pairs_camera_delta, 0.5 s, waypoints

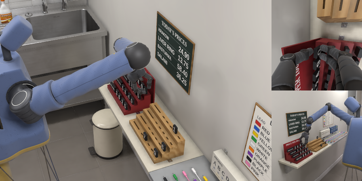R 59 -13 2274, 42 63 66, -83 56 -1, 20, tips 0 -23 177, 15 20 177, -15 20 177. Base. Camera 1449, 1 -82 -58

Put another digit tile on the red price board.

position x=-2 y=-24 z=-19 rotation rx=-0.4 ry=-0.1 rz=+0.0 grip=+2 thumb thumb_x=+0 thumb_y=-2 thumb_z=+0 index index_x=+0 index_y=+1 index_z=+0 middle middle_x=+0 middle_y=+2 middle_z=+0 | base forward=+0 left=+0 turn_left=+0.0
